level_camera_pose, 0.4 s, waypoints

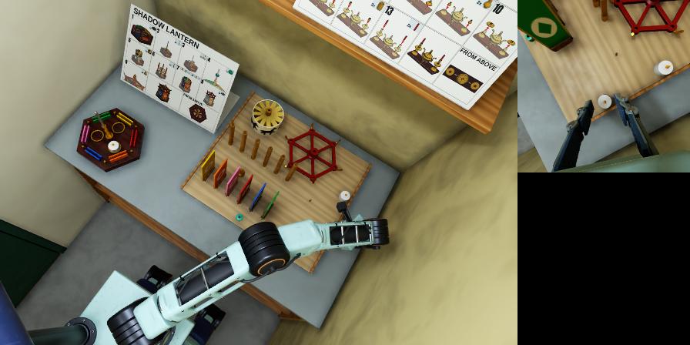R 374 1231 243, -17 97 18, 73 1 68, 48. Base. Camera 1321, 11 93 34, 99 -12 0
R594808311483597518573501568048 B500500500

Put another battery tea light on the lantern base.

R593819311483597518573500568048
